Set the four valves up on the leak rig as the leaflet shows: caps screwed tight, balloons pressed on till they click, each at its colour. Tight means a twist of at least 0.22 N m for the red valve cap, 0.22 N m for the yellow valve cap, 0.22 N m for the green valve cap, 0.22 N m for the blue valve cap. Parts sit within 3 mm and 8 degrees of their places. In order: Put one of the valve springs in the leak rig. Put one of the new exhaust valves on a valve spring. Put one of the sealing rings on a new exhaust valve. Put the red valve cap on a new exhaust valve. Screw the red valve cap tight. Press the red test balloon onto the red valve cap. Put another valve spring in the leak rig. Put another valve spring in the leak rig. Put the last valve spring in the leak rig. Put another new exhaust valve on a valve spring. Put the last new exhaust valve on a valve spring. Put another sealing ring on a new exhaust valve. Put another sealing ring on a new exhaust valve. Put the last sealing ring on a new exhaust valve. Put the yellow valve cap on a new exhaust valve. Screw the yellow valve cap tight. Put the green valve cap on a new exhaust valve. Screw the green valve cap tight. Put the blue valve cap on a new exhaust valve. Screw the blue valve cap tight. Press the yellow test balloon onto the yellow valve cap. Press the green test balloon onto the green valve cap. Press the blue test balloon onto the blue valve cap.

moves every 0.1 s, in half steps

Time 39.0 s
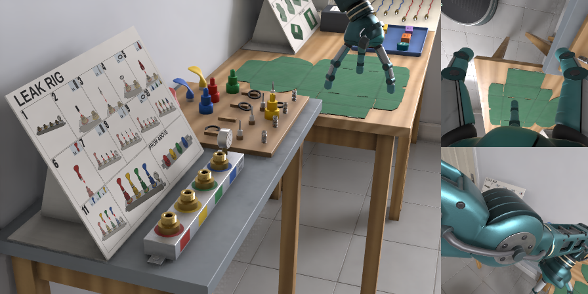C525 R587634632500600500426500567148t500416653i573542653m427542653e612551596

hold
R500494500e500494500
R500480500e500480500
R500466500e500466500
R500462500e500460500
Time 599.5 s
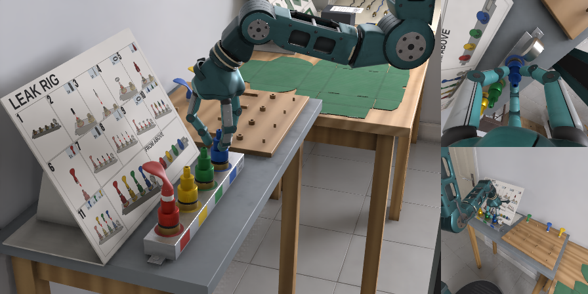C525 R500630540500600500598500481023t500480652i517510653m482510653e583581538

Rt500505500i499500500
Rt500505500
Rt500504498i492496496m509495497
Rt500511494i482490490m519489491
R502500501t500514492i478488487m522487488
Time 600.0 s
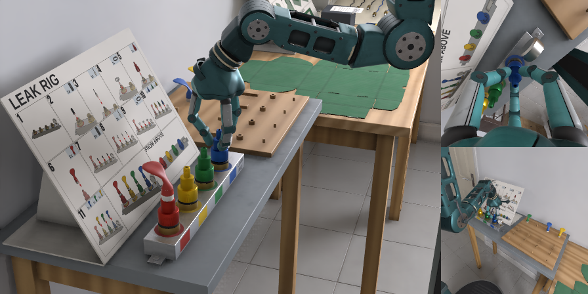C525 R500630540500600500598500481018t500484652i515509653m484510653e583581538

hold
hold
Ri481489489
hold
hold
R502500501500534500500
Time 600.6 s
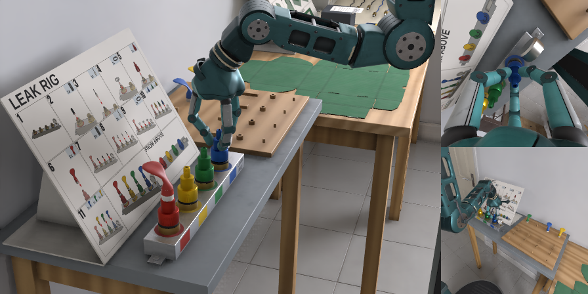C525 R500630540500600500598500481017t500485652i514508652m484509653e583581538

R502500501500568500500
R503498499500586500500t500514492i480489488m522488487
R501498498501586498500t500516491i477488486m525486485
R501498498501586498500t500518489i475487483m527485482
R501498498500586500500t500519489i474486482m528484481
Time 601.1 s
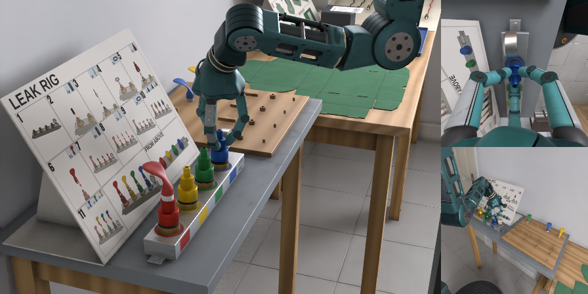C525 R501630540500600500558500419016t500485651i514508652m484509653e576581537

R501498498500586500500i474486482
R501498498500586500500i474486483
R501498498501586498500i474487483
R500498500501580498500i474487483
R498498499501552498500i474487483
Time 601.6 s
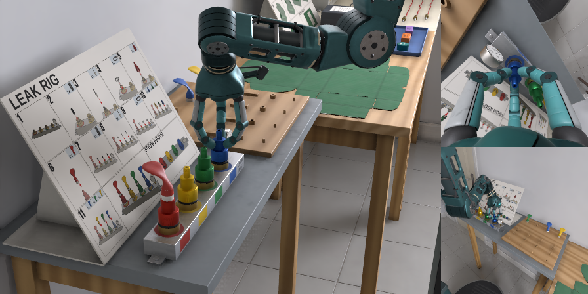C525 R501630540500600500490500401016t500486651i514508652m484509653e565579535

R498498499500522500500i474487483
Ri474487483
Ri474487483
Rt500516491i477489485m526486483
Rt500512494i481492490m521488488
Rt500506497i490496495m511494495
Rt500501500i499500500m501500500
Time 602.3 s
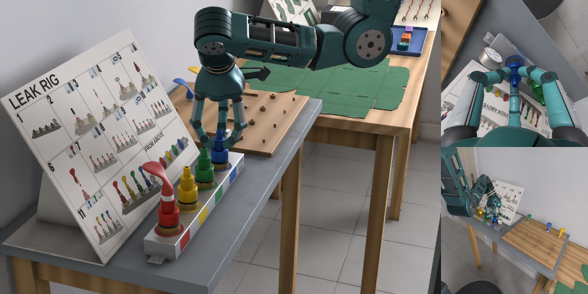C525 R501630540500600500486500401018t500484652i515509653m483510653e563579535

Rt500499500i500500499m499500500
Ri501500500m499501500
Rt500498499i501500499m499501499
Rt500498499i501501499m498501499
Rt500494500i504503499m496502499
Ri505503500m497502500
Ri504502500
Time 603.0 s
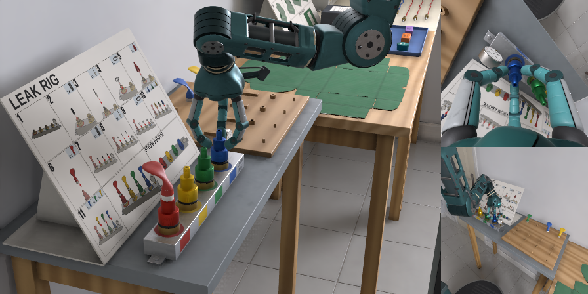C525 R501630540500600500486500401030t500478652i520512652m479512652e563579535

Ri501501500
Rt500499500
hold
R500500500500482500500
R500500500500450500500
R500500500500424500500
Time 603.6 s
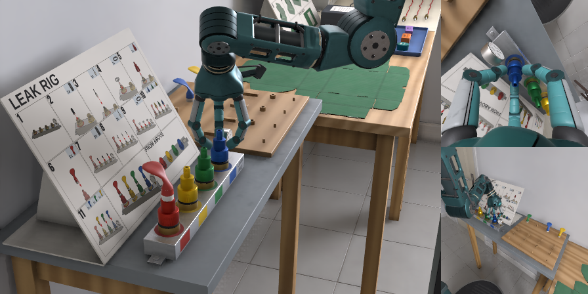C525 R501630540500600500501500400032t500476652i521512652m479512652e565579535

R502500501500414500500
R500500500500414500500
R499500502499414502500
R499500502499414502500
R500500500499414502500
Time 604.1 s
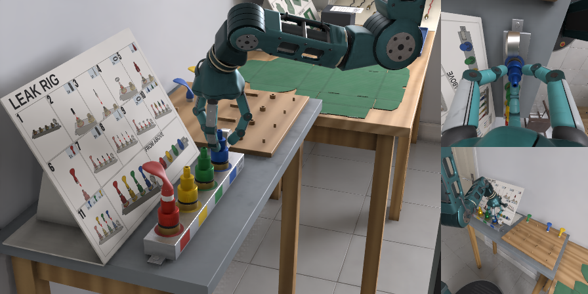C525 R501630540501600500575499434032t500476652i521512652m479512652e577581537

R500500500499416502500
R500500500500416500500
R499500502501432503500
R499500502501464503500
hold
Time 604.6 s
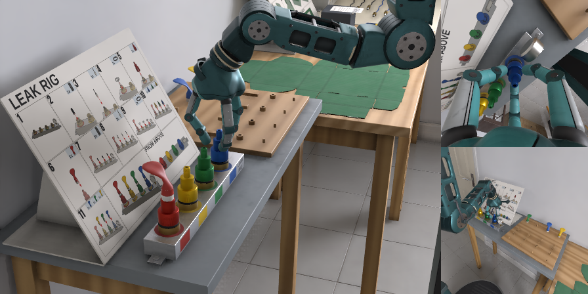C525 R500630540500600500598500481032t500476652i521512652m479512652e583581538

hold
Rt500502500i498499500m502499500
Rt500504500i496498500m504497500
hold
Rt500504501i496498501m505497500
Rt500504501i496498501m505497500
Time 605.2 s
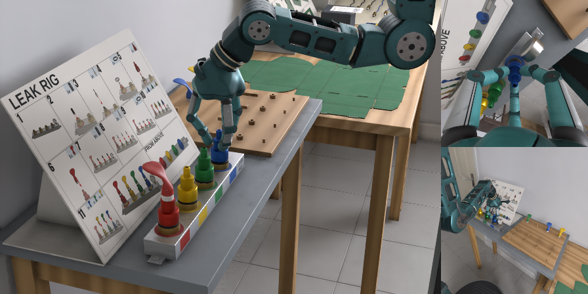C525 R501630540500600500598500481023t500481652i517510653m482510653e583581538

Rt500504500i496498500m500500499
Rt500505499i494497499m500500499
Rt500505498i493496497m508496497
Rt500512494i484491491m518489491
Rt500515492i480489487m523487487
Rm521488488
hold
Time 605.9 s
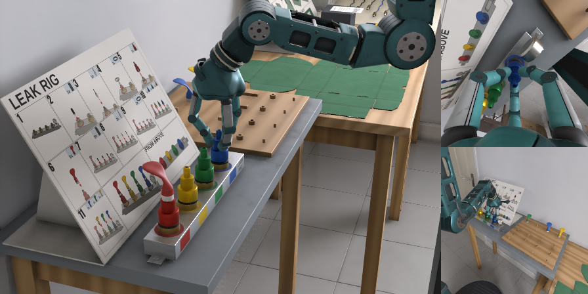C525 R501630540500600500598500481017t500484652i514508652m484509653e583581538

Ri481490489
Rm521488488
Ri481490489
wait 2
R500498500500534500500
R500498500500566500500
R500500500500584500500
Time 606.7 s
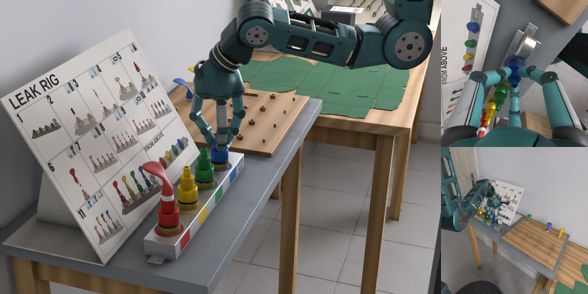C525 R501630540500600500592500460017t500484652i514508652m484509653e582581538

R500500500500586500500
R500500500500588500500t500515492i480490488m522487487
R500500500500588500500t500517491i478488486m524486485
R500498500501586498500t500515492i479489487m523487486
R498498499501586498500t500516491i477488485m525486484
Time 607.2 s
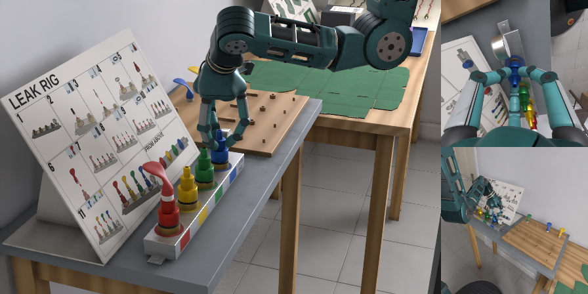C525 R501630540500600500532500405016t500485652i514508652m484509653e572580536

R498500499500586500500t500518489i475487483m527484482
R498498499500580500500t500519489i474487482m528484481
R498498499500552500500i474487482
Ri474487483
R497498501498504499500i474487483
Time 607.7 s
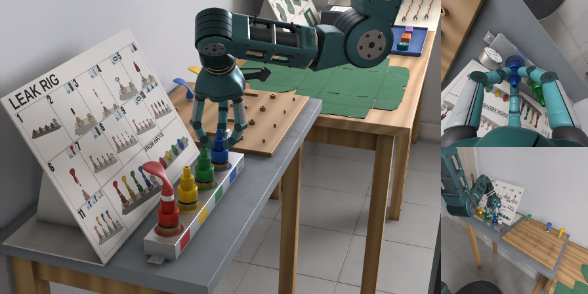C525 R501630540500600501486501401016t500485651i514508652m484509652e563579535

Ri474487483
Ri474487483
Rt500514493i480490488m521487487
Rt500505498i493496497m508495497
Rt500499500i501500500m499500500
Rt500499500
Rt500498499i501501499m499501499
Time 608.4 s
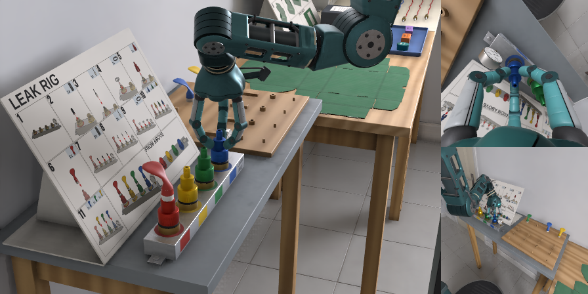C525 R501630540500600500485500401020t500483652i516509653m482510653e563579535

Rt500498499i501501499m498501499
Rt500495500i504502499m496502500
Rt500495501i504502500
Rt500495501i504502500m498501500
Ri502501500
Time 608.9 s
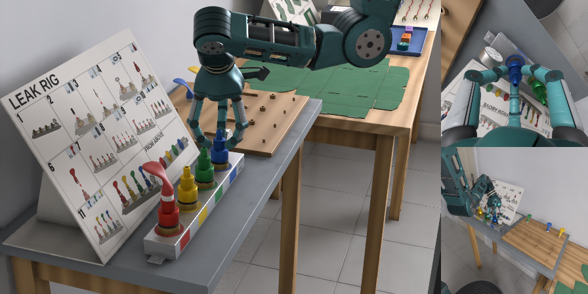C525 R501630540500600500486500401030t500478652i520512652m479512653e563579535

hold
hold
R500500500500494500500
R500500500500466500500
R500500500500436500500
R500500500500418500500
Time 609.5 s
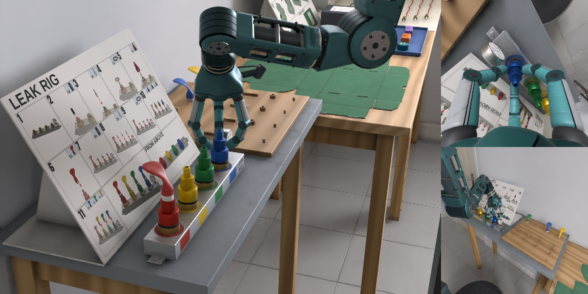C525 R501630540500600500501500400031t500476652i521512652m479512652e566579535

R502500501500414500500
R500500500499414502500
R500500500499414502500
R500500500499414502500
R499500502500414500500
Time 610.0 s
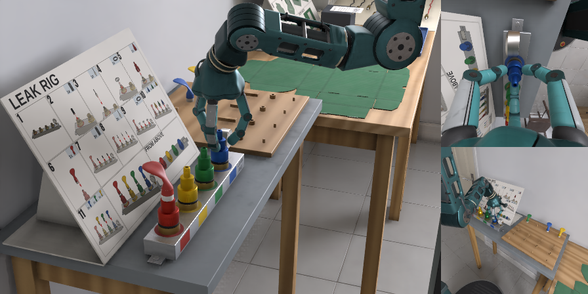C525 R501630540501600499575499434031t500476652i521512652m479512652e578581538

R499500502500414500500
R499500502501420503500
R500500500501450503500
R500498500499480502500
hold
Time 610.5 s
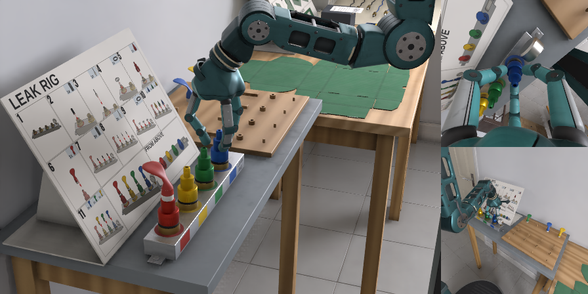C525 R500630540500600500598500481031t500476652i521512652m479512652e583581538

hold
Rt500502500i498499500m502499500
Rt500504500i496498500m504498500
Rt500504500
Rt500504500i496498500m504498500
Rt500504500i496498500m504497500
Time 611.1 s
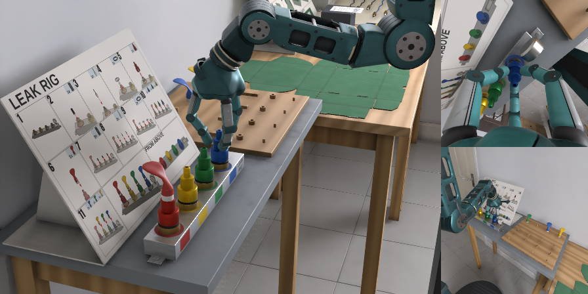C525 R500630540500600500598500481024t500481652i517510652m482510653e583581538

Rt500504500i496498500m501500500
Rt500504500i496498500
Rt500503498i495497497m507496497
Rt500510494i486492492m517490491
Rt500514492i481489488m522487487
Ri482490489m520488488
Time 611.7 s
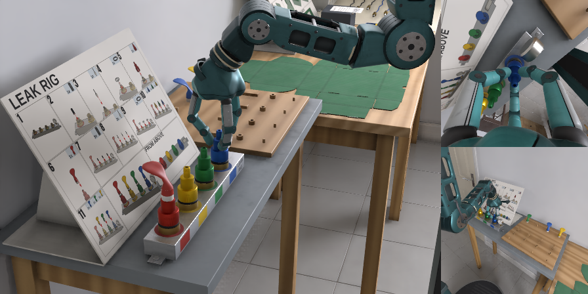C525 R501630540500600500598500481017t500484651i514508652m484509652e583581538

hold
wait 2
R500500500500534500500
R500500500500568500500
R500500500500584500500
R500500500500586500500t500514493i482490489m521488488
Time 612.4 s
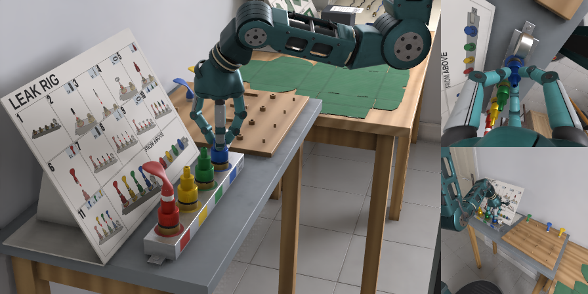C525 R501630540500600499585500447017t500484651i514508652m484509652e581581538

R500500500501586498500t500516492i479489487m523486486
R498500499501588498500t500514493i482490489m521488488
R498500499501586498500t500513494i483491490m520488489
R500500500500586500500t500514493i480489488m522487487
R500500500500586500500t500516491i478488486m525486484
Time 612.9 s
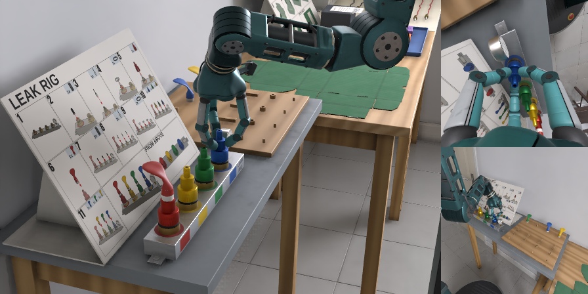C525 R501630540500600499524500403017t500485651i514508651m484509652e570580536

R498500499501580498500t500518490i476487484m527484482
R498500499501552498500i476487484
Ri476487484
Ri476487484
R497500501498500499500
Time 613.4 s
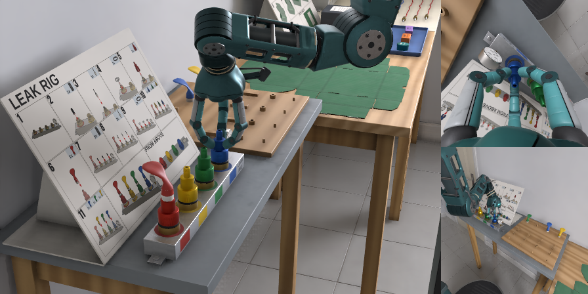C525 R501630540500600500486500401016t500485651i514508651m484509652e563579535

hold
Rt500514493i481490489m521488487
Rt500505498i493496497m508496497
Rt500499500i501500500m499500500
Rt500499500
Rt500498500i501501500m499501500
Rt500498499i501501499m498501499
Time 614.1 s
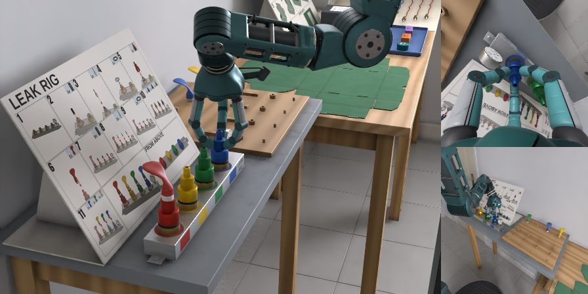C525 R501630540500600500486500401022t500483652i517510652m482510653e563579535

R500500500t500496499i502501499m497502499
Rt500497500i502501499m497502500
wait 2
Rt500498501i501501501
hold
R500500500500494500500t500498501i501501501
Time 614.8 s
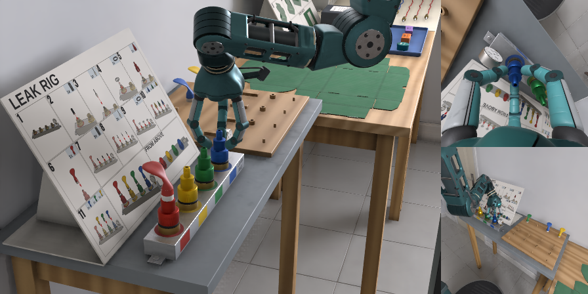C525 R501630540500600500486500401029t500478652i520511652m479512652e563579535

R500500500500466500500t500498500
R498500499500436500500
R500500500500418500500t500499500
R502500501499414502500
R501500503499414502500
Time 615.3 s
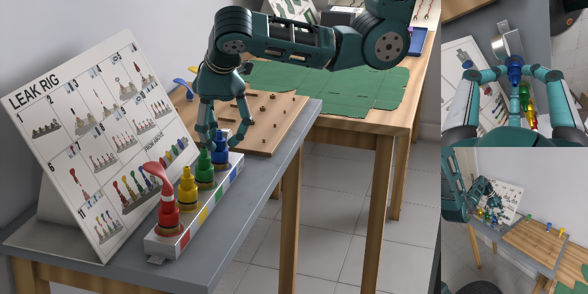C525 R501630540501600499545499411031t500476652i520512652m479512652e571580536

R499500502499414502500
R498500499502416501500i501500500
R500500500501416503500
R500500500499414502500
R501500503500420500500
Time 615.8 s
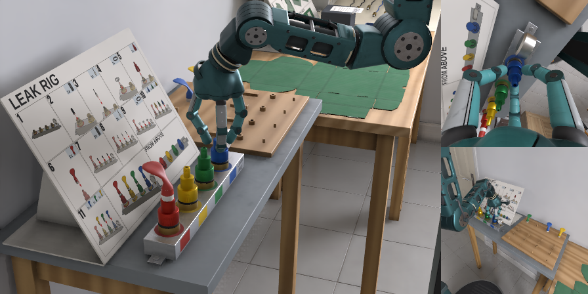C525 R501630540500600500594500466031t500476652i521512652m479512652e582581538

R499500502500448500500
hold
hold
hold
Rt500504500i496498500m504498500
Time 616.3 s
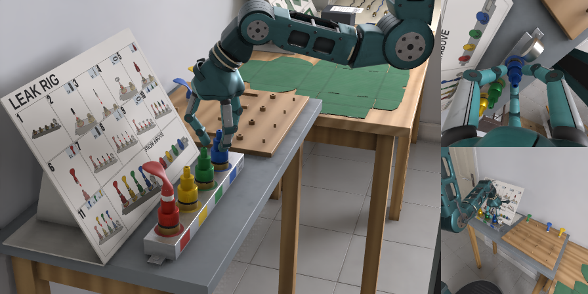C525 R500630540500600500598500481031t500476652i521512652m479512652e583581538

hold
Rt500505500i496498500m504497500
Rt500504500i496497500m505497500
Rt500504500i496498500m501500500
Rt500504500i496497500
Rt500501500i499499499m502499499
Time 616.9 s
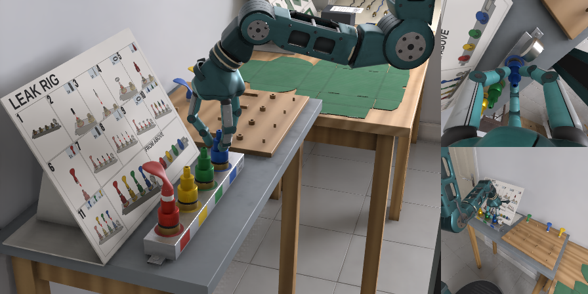C525 R500630540500600500598500481020t500483653i515509653m482510653e583581538

Rt500507496i489494494m513492493
R500500500t500513493i482490489m521488488
Rt500514492i481489488m522487487
Rt500514493m521488488
Ri481489489m521488488
Rt500514493i481489488m522487487
Ri480489488
Rt500515492m523487486
Ri479489487
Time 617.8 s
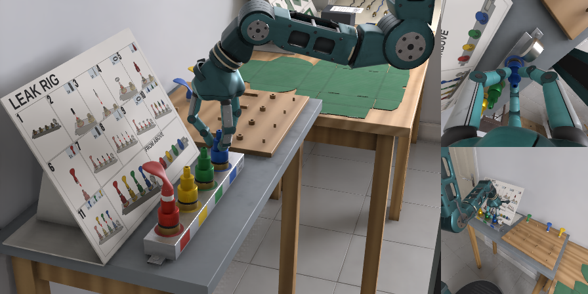C525 R501630540500600500598500481017t500485651i514508652m484509652e583581538

Rt500516492m524486486
Ri478488486m524486485
Rt500516491i478488486m525486484
R500496500t500517491i477488485
Ri477488485m526485484
Ri477488485m526485483
